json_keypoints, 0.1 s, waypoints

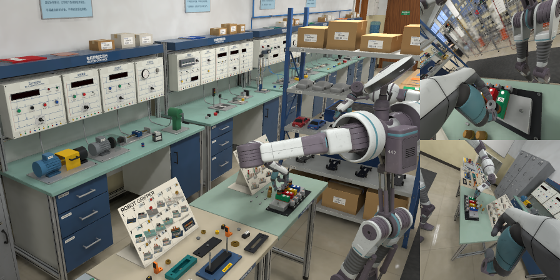R 597 -401 384, 0 0 -100, 17 99 0, 22, tips 24 29 133, 25 88 135, 9 54 92. L 492 209 114, 0 -1 -100, 35 94 -1, 11, tips 21 -35 153, 25 -79 154, 9 -54 87. Base. Camera -1105 1653 1169, 81 -49 -34, -52 -86 0
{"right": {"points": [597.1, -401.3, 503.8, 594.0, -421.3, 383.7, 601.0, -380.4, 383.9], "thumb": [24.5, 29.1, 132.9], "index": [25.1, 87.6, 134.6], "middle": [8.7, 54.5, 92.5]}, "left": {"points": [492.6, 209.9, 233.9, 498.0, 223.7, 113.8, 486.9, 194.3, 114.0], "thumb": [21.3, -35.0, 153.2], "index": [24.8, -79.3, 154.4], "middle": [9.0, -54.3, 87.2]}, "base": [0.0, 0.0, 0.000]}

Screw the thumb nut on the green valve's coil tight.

{"right": {"points": [597.9, -401.0, 504.0, 594.2, -421.8, 384.0, 601.5, -379.6, 384.1], "thumb": [24.5, 29.0, 132.8], "index": [25.0, 87.6, 134.5], "middle": [8.7, 53.8, 92.2]}, "left": {"points": [492.8, 211.7, 234.3, 495.7, 218.7, 114.1, 488.7, 200.0, 114.5], "thumb": [20.0, -51.8, 149.1], "index": [26.7, -62.3, 150.5], "middle": [9.0, -54.3, 86.9]}, "base": [0.0, -0.1, 0.000]}
